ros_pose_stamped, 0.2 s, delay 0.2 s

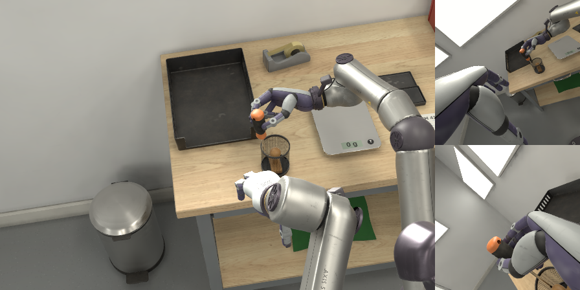R 577 -338 209, 9 98 -16, 99 -10 -7, 26, tips 17 28 137, 24 71 138, 5 71 138, -11 28 71. L 318 -42 387, 0 0 -100, -90 44 0, 106, tips 17 12 136, 28 -115 137, 6 -116 138, -18 -116 134. Camera -35 423 1348, 45 -44 -78, -76 -64 -8
right_pose: {position: {x: 0.5768, y: -0.3382, z: 0.2092}, orientation: {x: -0.579, y: -0.494, z: -0.465, w: 0.452}}
right_gripper: {position: 0.0261}
right_thumb: {thumb_x: 0.0166, thumb_y: 0.0282, thumb_z: 0.1367}
right_index: {index_x: 0.0242, index_y: 0.0708, index_z: 0.1378}
right_middle: {middle_x: 0.0055, middle_y: 0.0707, middle_z: 0.1378}
right_ring: {ring_x: -0.0110, ring_y: 0.0281, ring_z: 0.0707}
left_pose: {position: {x: 0.3185, y: -0.0425, z: 0.3865}, orientation: {x: 0.527, y: -0.850, z: 0.001, w: 0.000}}
left_gripper: {position: 0.1056}
left_thumb: {thumb_x: 0.0165, thumb_y: 0.0121, thumb_z: 0.1358}
left_index: {index_x: 0.0284, index_y: -0.1149, index_z: 0.1373}
left_middle: {middle_x: 0.0055, middle_y: -0.1156, middle_z: 0.1378}
left_ring: {ring_x: -0.0176, ring_y: -0.1161, ring_z: 0.1338}

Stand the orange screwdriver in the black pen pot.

right_pose: {position: {x: 0.5743, y: -0.3408, z: 0.1714}, orientation: {x: -0.580, y: -0.494, z: -0.464, w: 0.452}}
right_gripper: {position: 0.0110}
right_thumb: {thumb_x: 0.0186, thumb_y: 0.0542, thumb_z: 0.1286}
right_index: {index_x: 0.0232, index_y: 0.0579, index_z: 0.1338}
right_middle: {middle_x: 0.0055, middle_y: 0.0580, middle_z: 0.1320}
right_ring: {ring_x: -0.0109, ring_y: 0.0282, ring_z: 0.0706}
left_pose: {position: {x: 0.3186, y: -0.0426, z: 0.3866}, orientation: {x: 0.527, y: -0.850, z: 0.001, w: 0.000}}
